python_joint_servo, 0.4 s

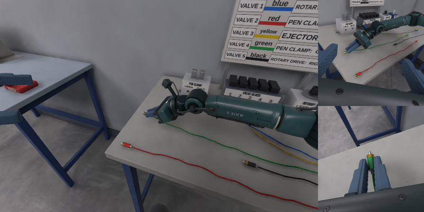R joints 77 30 -90 92 -103 28 1, 556 38 899, 39 73 -56, 88 -47 0, 12. L joints 18 39 38 131 -67 92 -19, 336 255 1131, 44 -87 -23, -90 -44 -6, 110. Torso joints 339. Base. Head 0 38. Camera 115 0 1280, 79 0 -62, 0 -100 0
right.servo_j([1.338, 0.532, -1.562, 1.612, -1.790, 0.497, 0.012])
right.gripper.move(0.012)
left.servo_j([0.321, 0.679, 0.665, 2.278, -1.169, 1.614, -0.325])
left.gripper.move(0.110)
torso.move(0.339)
base.move(0.000, 0.000, 0.000)
head.move(0.000, 0.665)

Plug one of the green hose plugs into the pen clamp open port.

right.servo_j([1.303, 0.560, -1.478, 1.716, -2.283, 0.674, 0.601])
right.gripper.move(0.000)
